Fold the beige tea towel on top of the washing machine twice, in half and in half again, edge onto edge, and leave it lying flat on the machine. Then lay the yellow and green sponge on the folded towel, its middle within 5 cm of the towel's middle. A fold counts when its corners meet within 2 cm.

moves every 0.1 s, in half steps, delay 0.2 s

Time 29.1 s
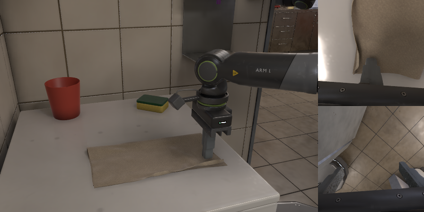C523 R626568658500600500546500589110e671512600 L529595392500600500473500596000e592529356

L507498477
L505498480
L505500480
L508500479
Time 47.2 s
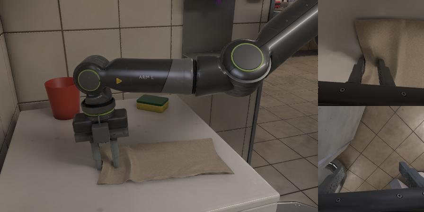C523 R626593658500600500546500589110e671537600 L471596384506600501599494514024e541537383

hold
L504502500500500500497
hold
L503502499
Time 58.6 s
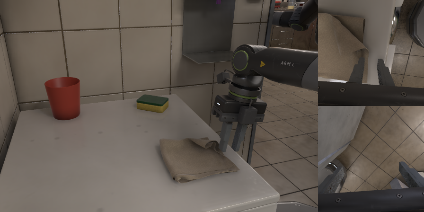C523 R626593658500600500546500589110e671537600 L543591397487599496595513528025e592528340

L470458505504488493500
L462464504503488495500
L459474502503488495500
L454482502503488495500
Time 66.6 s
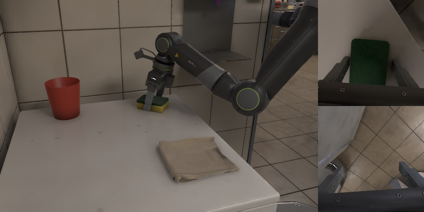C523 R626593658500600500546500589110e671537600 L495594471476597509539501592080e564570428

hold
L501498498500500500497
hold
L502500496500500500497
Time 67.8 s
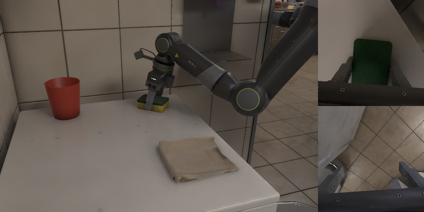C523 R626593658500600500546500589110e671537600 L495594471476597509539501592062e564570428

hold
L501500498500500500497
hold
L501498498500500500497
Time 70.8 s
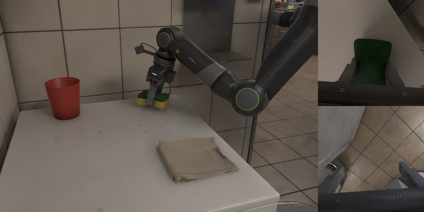C523 R626593658500600500546500589110e671537600 L495590470475596511539500592049e563569426

L506480479503500504490
L513466460502500505500
L520458438502500505500
L522470439503500504500
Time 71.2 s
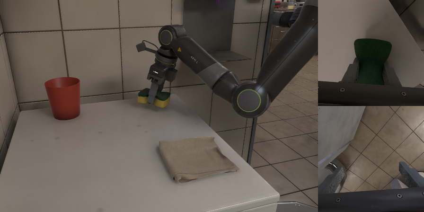C523 R626593658500600500546500589110e671537600 L496587467473596511539500592041e563569424

L513488466
hold
L500500500500500500503
hold
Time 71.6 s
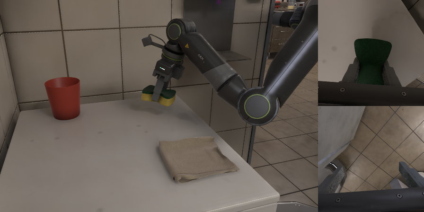C523 R626593658500600500546500589110e671537600 L499581457470595513539500592041e563569412

hold
L506496483
L512494463500500500503
L520492438499500497497
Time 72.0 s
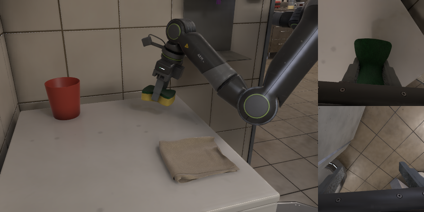C523 R626593658500600500546500589110e671537600 L499581457470595513539500592045e563569412

L528492418
L532492404499500497496
L532492400
L532496400499500497490
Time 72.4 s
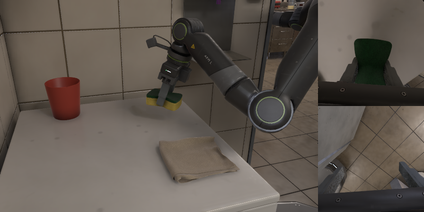C523 R626593658500600500546500589110e671537600 L504580443471595512539500592045e564567396

L532498400499500497490
L532498400500500496507
L534500401
L533508407499500497500
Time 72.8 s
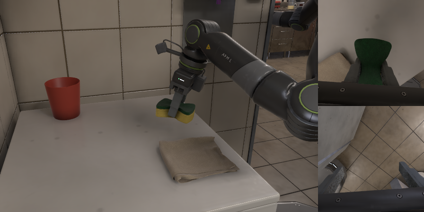C523 R626593658500600500546500589110e671537600 L511579421473596511539500592036e570552365

L529518416
L522530433
L516538450501500498500
L512538463
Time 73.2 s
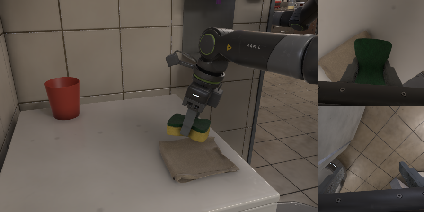C523 R626593658500600500546500589110e671537600 L518582401475596510539500592044e579523342

L508532475
L507522486498500499500
L504512491
L502506496
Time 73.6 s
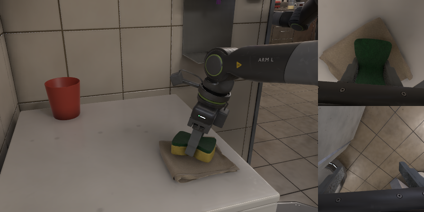C523 R626593658500600500546500589110e671537600 L520590394476597511538499592045e584519339

hold
L501498498
hold
L503498499500500500540
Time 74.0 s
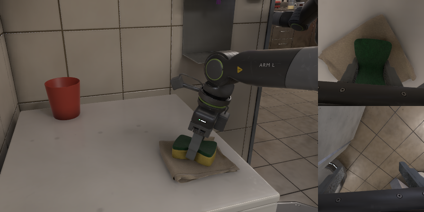C523 R626593658500600500546500589110e671537600 L521592394476597510539500592045e585522339

L503500499500500500540
L501500498500500500540
L501500498500500500538
hold
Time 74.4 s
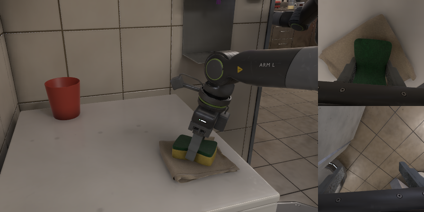C523 R626593658500600500546500589110e671537600 L521592394476597510539500592060e585522339

hold
L503496499
L503484499
L501468498499500502500
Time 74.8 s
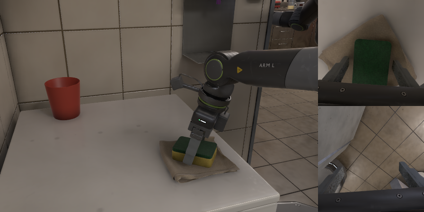C523 R626593658500600500546500589110e671537600 L521592394477597510539500592090e585522339

L499446497496500504500
L501426498490498506500
L496414503485498508500
L490412506481498511500
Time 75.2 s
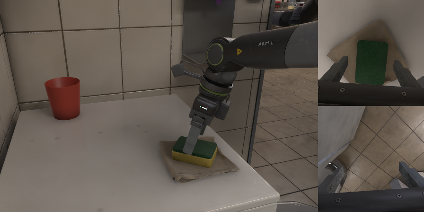C523 R626593658500600500546500589110e671537600 L520583394474596507538503592090e582511337

L481416511481498511500
L477424511484498510500
L480446508490498506500
L487466504
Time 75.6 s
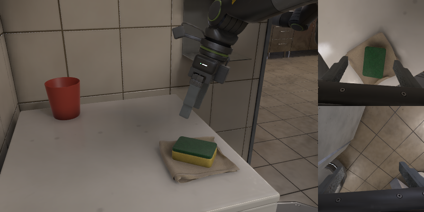C523 R626593658500600500546500589110e671537600 L517564396467594493536519591090e572486341

L494484499497500501500
hold
L504500497
hold
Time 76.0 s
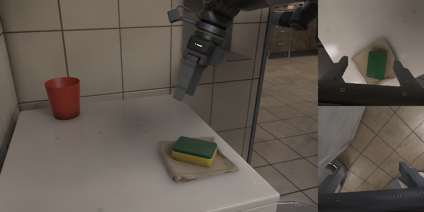C523 R626593658500600500546500589110e671537600 L514558397465593489534524591090e570491342

hold
hold
hold
L504498496
hold
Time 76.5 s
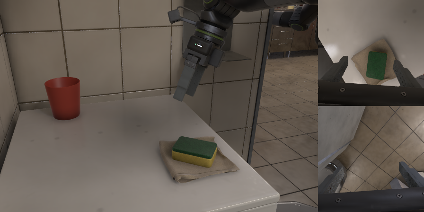C523 R626593658500600500546500589110e671537600 L514558397465593489535524591090e570492341

L504496497
hold
L502498496
hold
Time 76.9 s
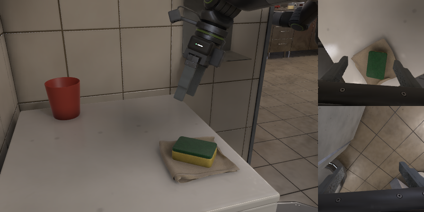C523 R626593658500600500546500589110e671537600 L514558397465593489535524591090e570490342

hold
hold
hold
hold
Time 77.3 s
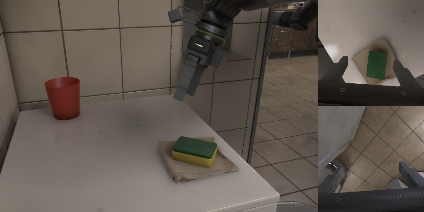C523 R626593658500600500546500589110e671537600 L514558397465593489535524591090e570490342

hold
hold
hold
hold
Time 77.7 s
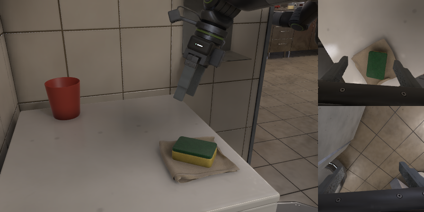C523 R626593658500600500546500589110e671537600 L514558397465593489535524591090e570490342

done
